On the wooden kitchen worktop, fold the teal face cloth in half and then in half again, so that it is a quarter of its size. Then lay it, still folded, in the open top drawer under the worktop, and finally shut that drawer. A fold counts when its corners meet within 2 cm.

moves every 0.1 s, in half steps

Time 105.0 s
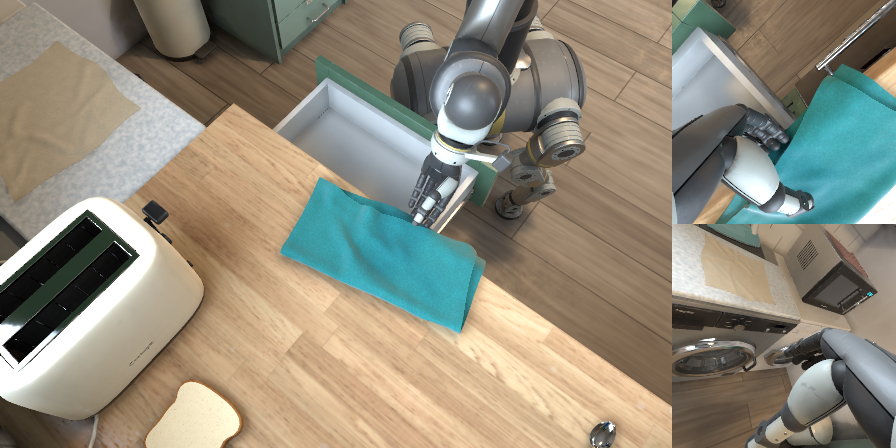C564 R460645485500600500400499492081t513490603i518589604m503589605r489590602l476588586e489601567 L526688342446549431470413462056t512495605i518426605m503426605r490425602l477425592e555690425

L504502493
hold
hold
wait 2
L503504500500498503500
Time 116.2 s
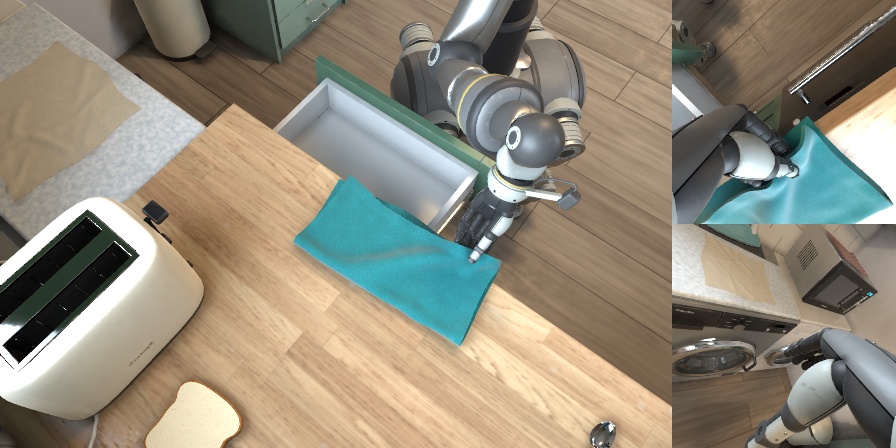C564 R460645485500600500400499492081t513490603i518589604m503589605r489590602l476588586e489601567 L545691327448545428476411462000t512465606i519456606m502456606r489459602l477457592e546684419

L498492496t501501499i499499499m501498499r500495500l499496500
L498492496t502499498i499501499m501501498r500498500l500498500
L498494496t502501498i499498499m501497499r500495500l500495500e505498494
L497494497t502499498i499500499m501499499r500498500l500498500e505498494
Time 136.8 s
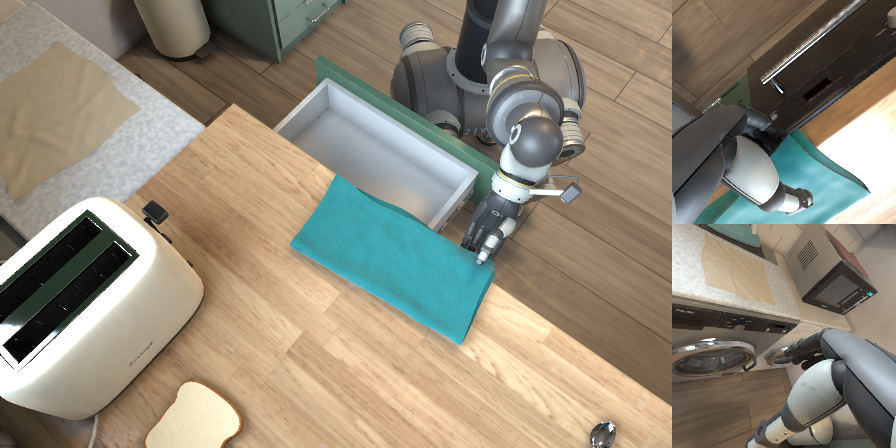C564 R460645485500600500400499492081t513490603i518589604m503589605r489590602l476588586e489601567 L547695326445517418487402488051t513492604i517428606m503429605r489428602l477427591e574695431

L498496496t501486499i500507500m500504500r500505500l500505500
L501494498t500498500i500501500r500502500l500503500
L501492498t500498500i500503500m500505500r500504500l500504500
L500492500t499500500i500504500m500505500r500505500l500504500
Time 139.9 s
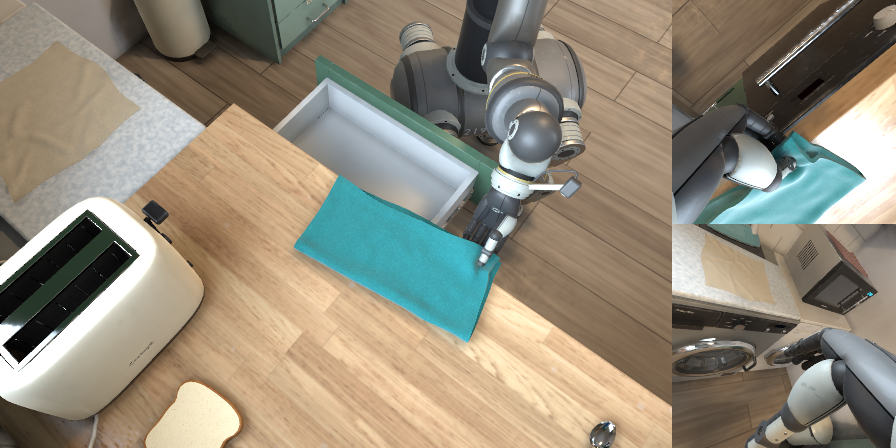C564 R460645485500600500400500492081t513490603i518589604m503589605r489590602l476588586e489601567 L547692326445517418482402492000t514460601i518448605m503452604r489455602l477454592e574695431

L493474502487504484500e513500500
L490474502487504484500l500501500e508500499
L490476502486504483500t504468477r500501500
L492480501486504483500
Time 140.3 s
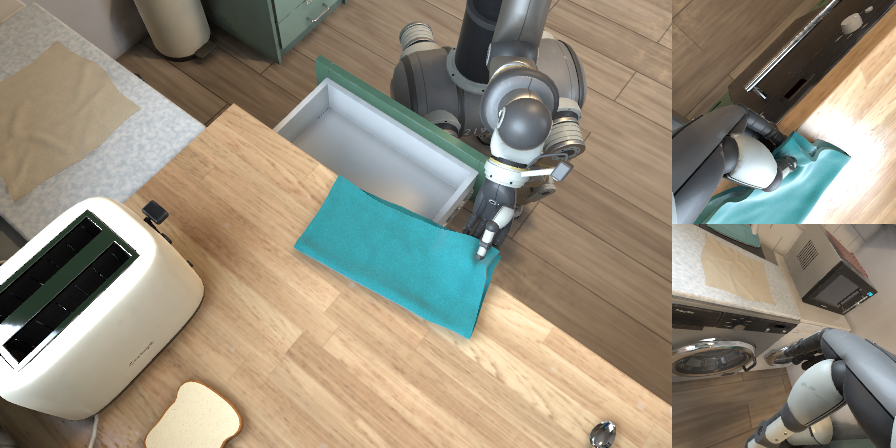C564 R460645485500600500400499492081t513490603i518589604m503589605r489590602l476588586e489601567 L545687327445516418470405502000t515460601i519448606m504453604r489456602l477454592e576695430

L492480501486502483500m500511495
L489478501486502483500t504468476i498527487
L489480501484504482500r500501500l500501500
L487480500484504482500
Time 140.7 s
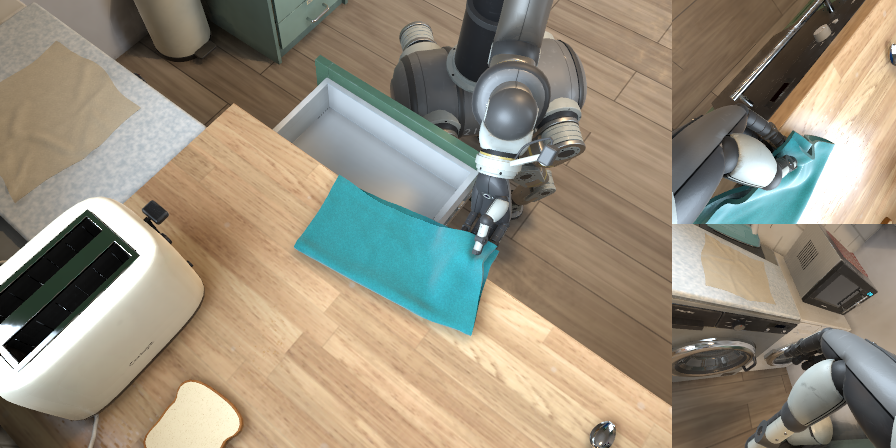C564 R460645485500600500400500492081t513490603i518589604m503589605r489590602l476588586e489601567 L543682327445514418458410513000t515460601i517448606m502453604r489456602l477455592e577695430

L487480500484502482500
L487480500483502480500i499528487
L488482498483502480500e513498497
L487482497483502480500
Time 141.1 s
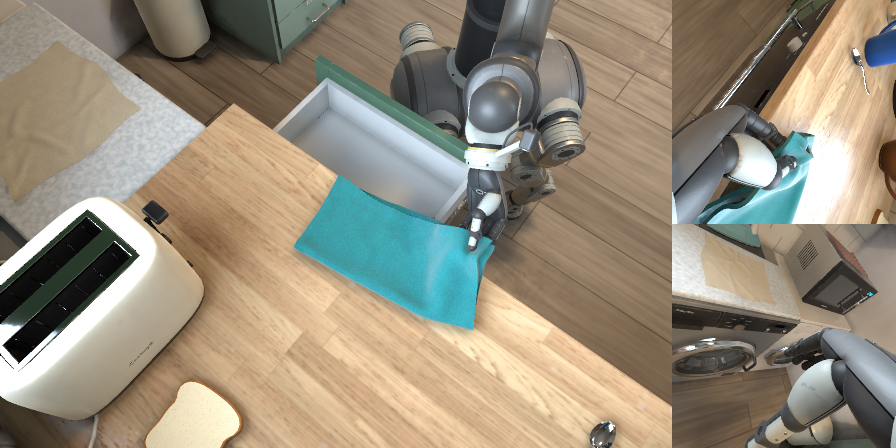C564 R460645485500600500400500492081t513490603i518589604m503589605r489590602l476588586e489601567 L541678327446512417445420524000t515460601i517448606m501454604r489457602l477455592e578695430

L486482498484502479500t504467476
L484486500484502479500r500501500
L484488500482502477500m503510495l500501500
L486490501484504476500t504467475i498528486
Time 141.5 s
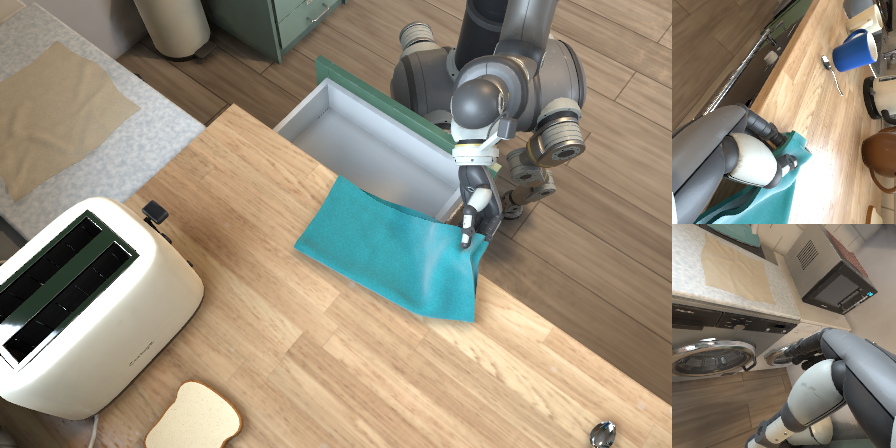C564 R460645485500600500400500492081t513490603i518589604m503589605r489590602l476588586e489601567 L537675326446510416434433534000t516460602i518448606m502454604r489458602l477456592e579695430

L486488501484504476500i498529486e512498492
L485488503484502476500e511498491
L482488503484502476500m499511494
L482488503484502476500
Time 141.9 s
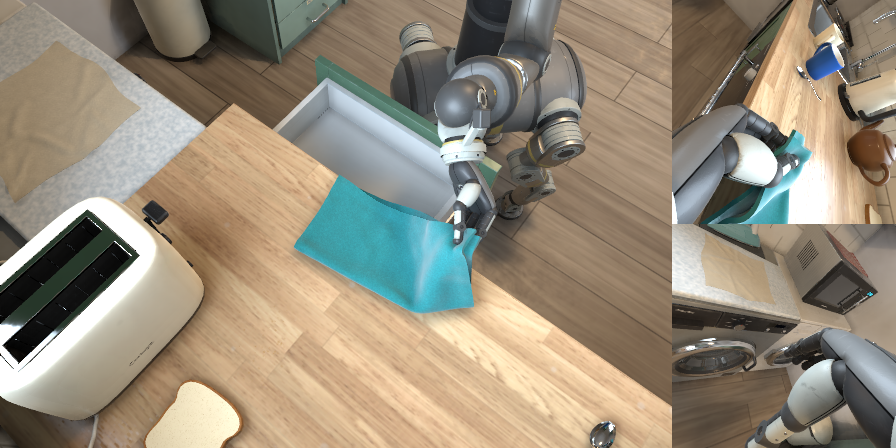C564 R460645485500600500400500492081t513490603i518589604m503589605r489590602l476588586e489601567 L535673327446510416425448542000t518460602i519448606m506454605r489458602l477456592e581694428

L482490503485502474500
L485492503485502474500
L483490504484504476500
L482490503482504475500e513496490
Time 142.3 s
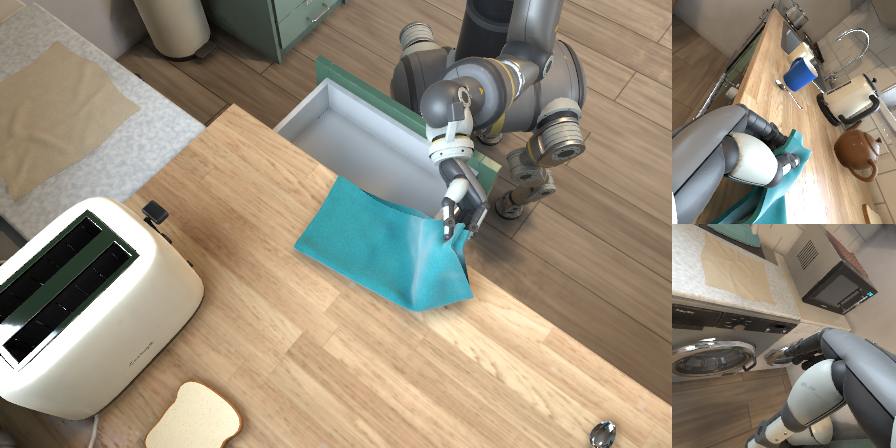C564 R460645485500600500400499492081t513490603i518589604m503589605r489590602l476588586e489601567 L530670328447510416418471549000t518459602i519448606m505455605r489458602l477456592e582694427

L482490503483502473500e512494486
L481492505483502473500e509494489
L481492507483502473500e508496491
L481494507483504473500
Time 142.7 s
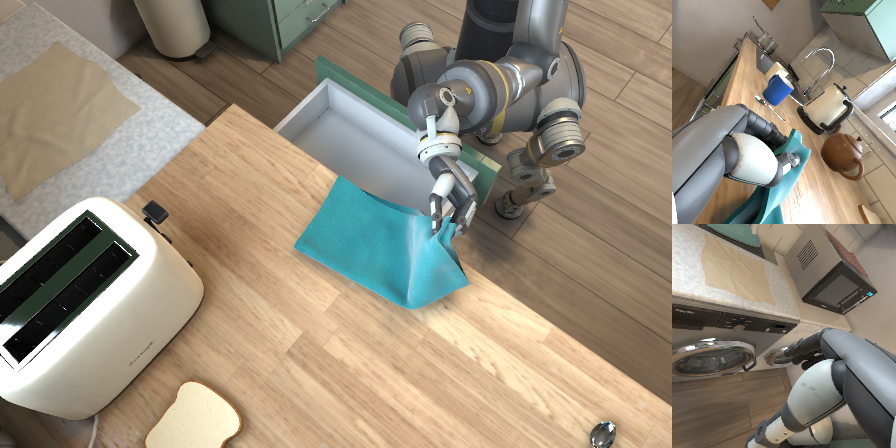C564 R460645485500600500400499492081t513490603i518589604m503589605r489590602l476588586e489601567 L526668329447510416415494552000t518459602i518448606m505455604r489458602l477456592e584693425

L481494507484504476500
L481494507484502476500
L481496507483502473500
L481496507483504473500
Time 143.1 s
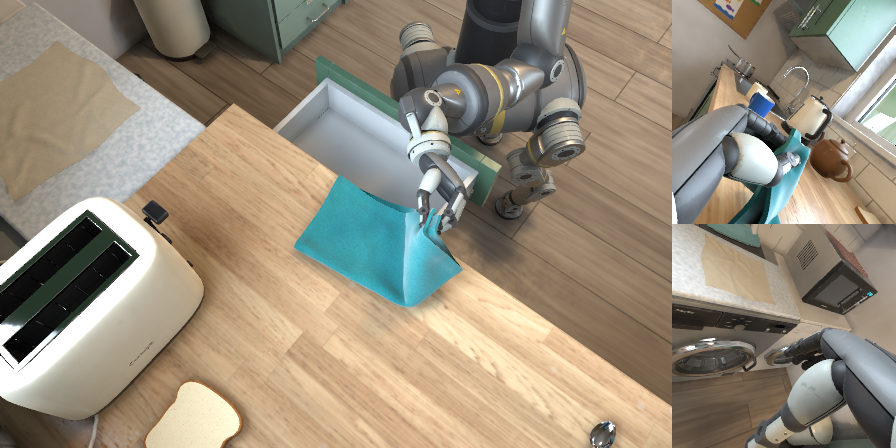C564 R460645485500600500400499492081t513490603i518589604m503589605r489590602l476588586e489601567 L522667330448510415417517553000t519459602i518448606m505456604r489458602l477456592e586692423

L479498509483504473500
L481498510485502474500e513492485
L480500512485504474500
L483502511485504474500r500501500
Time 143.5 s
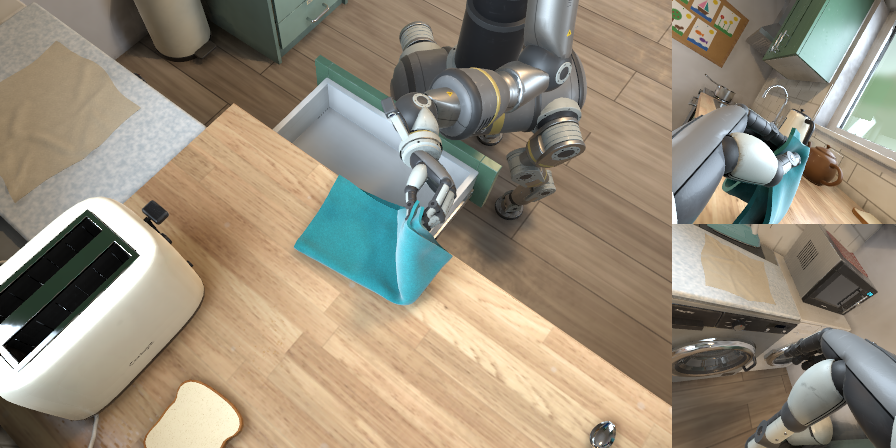C564 R460645485499600500400499492081t513490603i518589604m503589605r489590602l476588586e489601567 L518667332448511415424539552000t519459601i518448606m505456604r489458602l477456592e588691420

L483504511485504474500
L481504513486504473500
L483504514486504473500
L484506516489504473500
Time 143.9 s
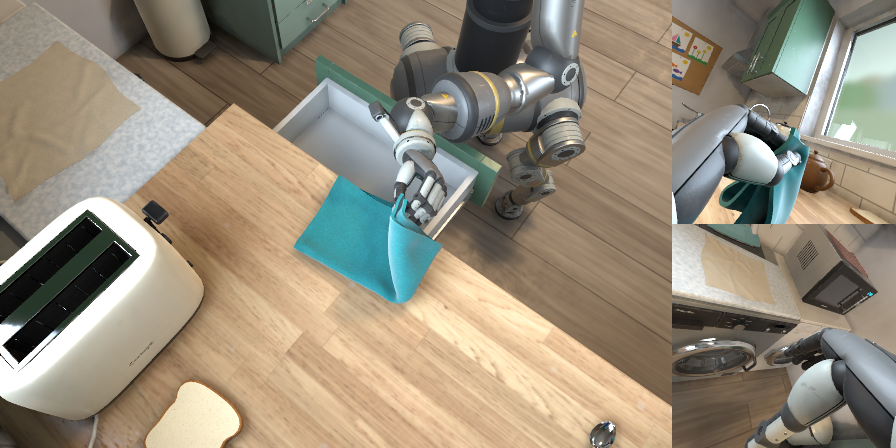C564 R460645485500600500400500492081t513490603i518589604m503589605r489590602l476588586e489601567 L514667335448512416435558549000t520459601i518448606m505457604r489459602l477456592e591690419

L488506514492502478500
L494502508496502489500
L499500502
hold
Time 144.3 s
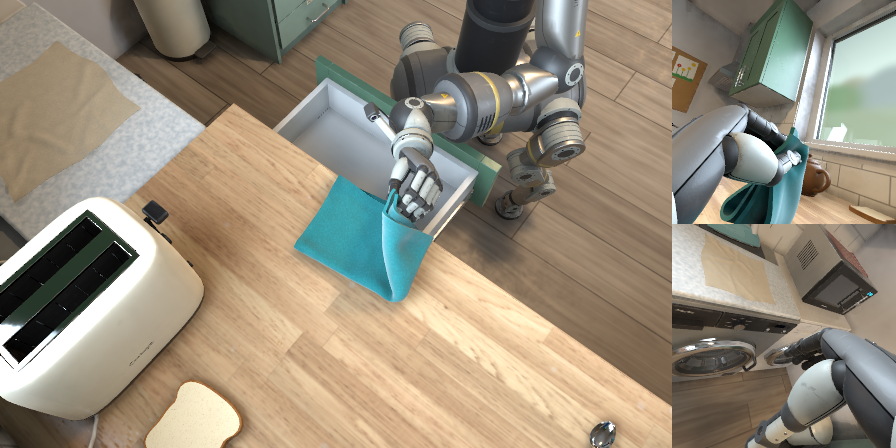C564 R460645485500600500400500492081t513490603i518589604m503589605r489590602l476588586e489601567 L513668337448514416442566547000t520458601i518448606m505457604r489459602l477456592e592689418

hold
hold
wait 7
L497502500497500495500
L493504502496502489500
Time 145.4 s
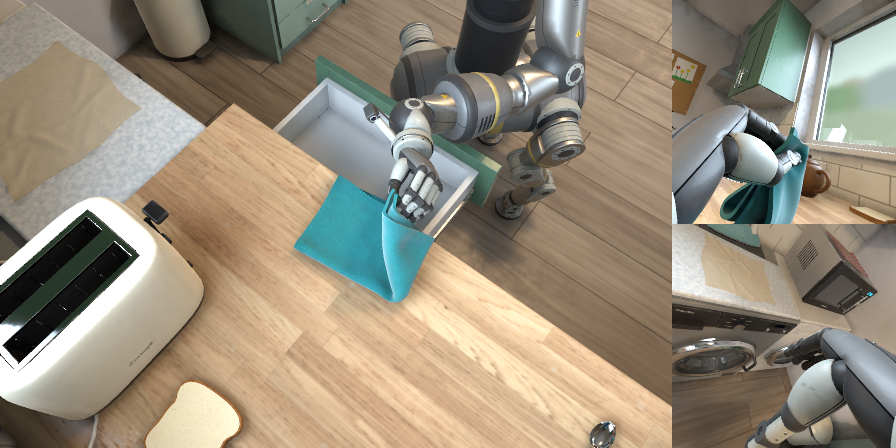C564 R460645485500600500400499492081t513490603i518589604m503589605r489590602l476588586e489601567 L512669337448514416443568547000t520458601i518448606m505457603r489459602l477456592e592689418

L490506502496502486500
L489506501496502486500
L487508503494502485500
L487508503496504483500
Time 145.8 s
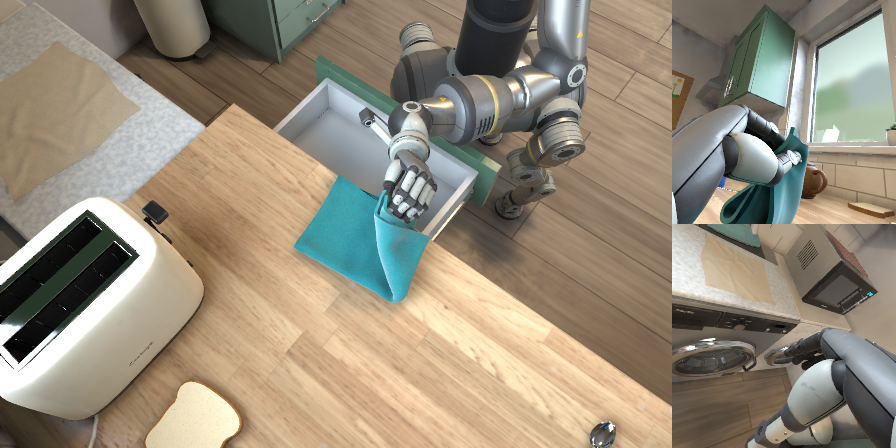C564 R460645485500600500400500492081t513490603i518589604m503589605r489590602l476588586e489601567 L510670337448517416452575545000t521458601i518448606m505458603r489459602l477456592e593688416

L486508504496504483500e507492485
L486508504496504483500
L485508506494504482500
L486508507495504481500
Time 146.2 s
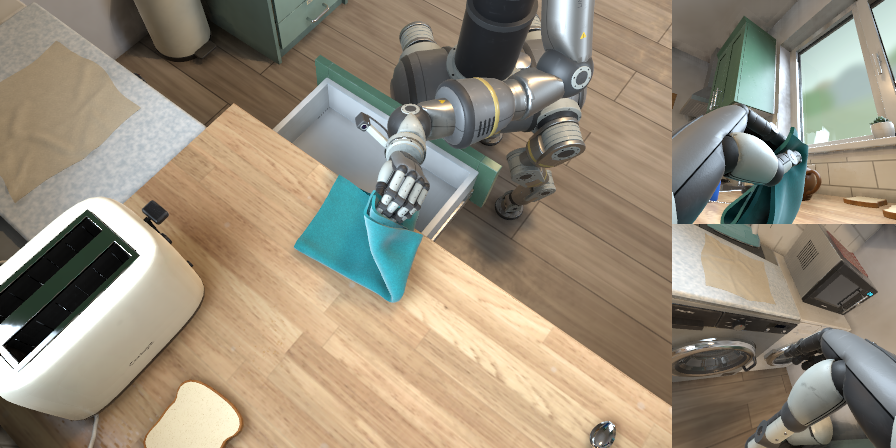C564 R460645485500600500400500492081t513490603i518589604m503589605r489590602l476588586e489601567 L507672338448521417463582543000t521458601i518448606m505458603r489459602l477456592e594687414

L485510508495504481500
L482510509495504481500
L481510507495504481500
L482510509495506481500
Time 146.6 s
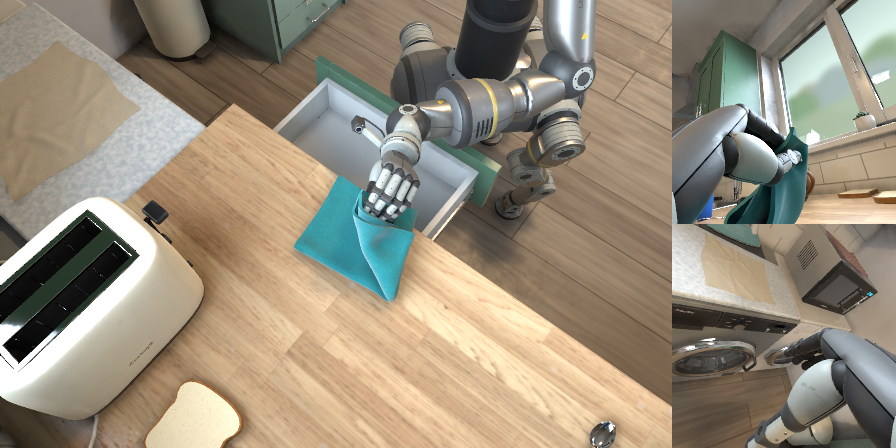C564 R460645485500600500400499492081t513490603i518589604m503589605r489590602l476588586e489601567 L503674340449525417477588541000t521458601i518448606m505459603r489459602l477456592e595686412

L481510510495506481500
L481510510497506479500
L478510510495506478500
L477510512495508478500
